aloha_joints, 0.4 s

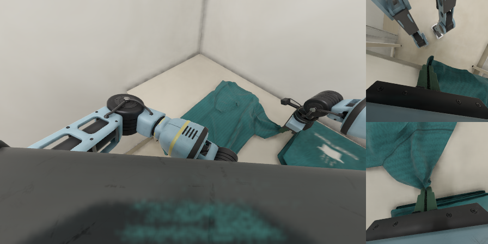R joints 110 68 -118 97 -100 62 -15, 458 -461 851, 8 -9 -99, 74 -66 11, 3. L joints 87 -6 -107 106 75 -80 -107, 192 -93 825, -17 1 -98, 67 74 -11, 3. Torso joints 468. Base. Camera 142 5 1372, 53 4 -85, 7 -100 0
[1.512, -0.111, -1.859, 1.850, 1.302, -1.393, -1.868, 0.03, 1.913, 1.194, -2.053, 1.696, -1.751, 1.089, -0.268, 0.03, 0.468, 0.000, 0.000, 0.000]

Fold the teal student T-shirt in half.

[1.503, -0.144, -1.859, 1.840, 1.300, -1.400, -1.845, 0.03, 1.934, 1.218, -2.053, 1.708, -1.758, 1.151, -0.277, 0.05, 0.468, 0.000, 0.000, 0.000]
